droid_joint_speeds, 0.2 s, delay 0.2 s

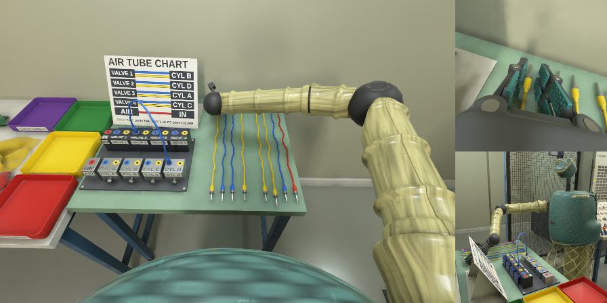R joints 88 19 74 89 30 65 93, 948 59 854, 82 0 -58, 0 -100 0, 25. Torso joints 606. Camera 128 1 1451, 65 1 -76, 2 -100 0

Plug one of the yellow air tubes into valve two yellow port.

[0.00, 0.00, 0.00, 0.00, 0.00, 0.00, 0.00, 0.78, -0.001]
